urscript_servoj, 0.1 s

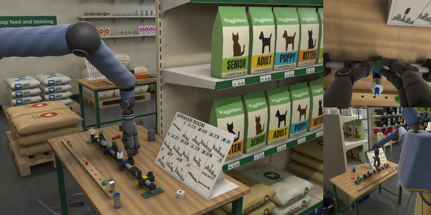R joints 56 100 -88 103 -58 -1 -134, 380 -818 944, 0 0 -100, -69 -72 0, 12, tips 0 -17 176, 15 18 178, -15 16 177. Torso joints 891. Base. Camera -946 -1318 1584, 93 23 -28, 24 -97 -1
servoj([0.9769, 1.7520, -1.5360, 1.7944, -1.0101, -0.0243, -2.3374])
rq_move(236)
set_thumb([0.000, -0.017, 0.176])
set_index([0.015, 0.018, 0.178])
set_middle([-0.015, 0.016, 0.177])
set_torso([0.891])
set_base([0.000, 0.000, 0.0000])

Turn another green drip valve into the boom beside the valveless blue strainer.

servoj([0.9748, 1.7513, -1.5394, 1.7934, -1.0031, -0.0239, -2.3387])
rq_move(255)
set_thumb([0.000, -0.007, 0.172])
set_index([0.015, 0.007, 0.174])
set_middle([-0.015, 0.008, 0.175])
set_base([0.000, 0.000, 0.0002])
